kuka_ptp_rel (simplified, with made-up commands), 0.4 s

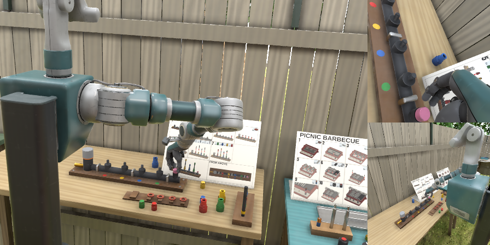R joints 80 65 -108 100 82 -28 -10, 527 -242 86, 3 -8 -100, 70 71 -3, 34, tips 15 22 125, 24 71 126, 6 71 126, -10 40 66, -21 39 60. Torso joints 818. Base. Camera -869 -568 745, 93 20 -30, 22 -97 5

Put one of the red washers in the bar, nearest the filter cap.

PTP_REL {A1 1.22, A2 1.32, A3 1.64, A4 2.18, A5 -0.07, A6 -2.77, A7 0.74}
SET_torso({t1 8.1})
